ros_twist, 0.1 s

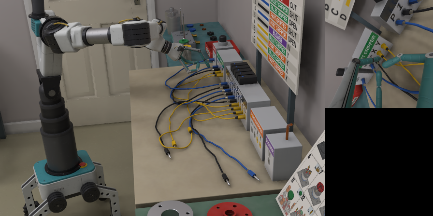R 705 -302 89, 82 -28 -50, -47 16 -87, 8, tips 0 0 200, 14 8 146, -13 8 146. Base. Camera -243 -2065 877, 33 83 -45, 91 -40 -6

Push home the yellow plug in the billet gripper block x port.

twist: {linear: {x: 0.008, y: 0.002, z: -0.003}, angular: {x: 0.00, y: 0.00, z: 0.00}}
gripper: {position: 0.008}
thumb: {thumb_x: 0.000, thumb_y: 0.000, thumb_z: 0.000}
index: {index_x: 0.000, index_y: 0.000, index_z: 0.000}
middle: {middle_x: 0.000, middle_y: 0.000, middle_z: 0.000}
cmd_vel: {linear: {x: 0.000, y: 0.000}, angular: {z: 0.00}}
